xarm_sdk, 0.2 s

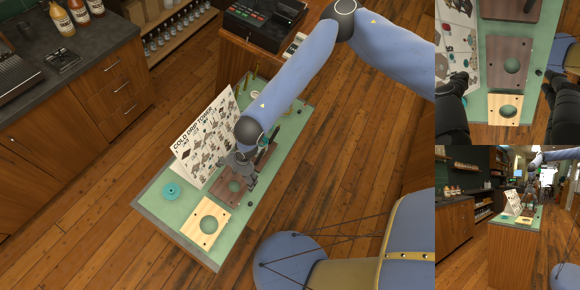R 655 -14 997, 0 -1 -100, -100 0 0, 152, tips 0 -90 176, 15 85 178, -15 85 179. Base. Camera 583 354 1910, 21 -43 -88, -83 -56 8
arm.set_servo_cartesian([655.0, -14.5, 996.8, 179.8, -0.4, -89.8])
arm.set_gripper_position(850)
arm.move_thumb(0.0, -90.5, 176.4)
arm.move_index(15.2, 85.0, 178.5)
arm.move_middle(-15.2, 84.8, 178.7)
base.move(0.0, 0.0, 0.0)

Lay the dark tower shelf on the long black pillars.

arm.set_servo_cartesian([654.9, -15.1, 952.5, 180.3, -0.1, -89.8])
arm.move_thumb(0.0, -92.5, 176.4)
arm.move_index(15.2, 90.9, 177.7)
arm.move_middle(-15.2, 90.6, 177.9)
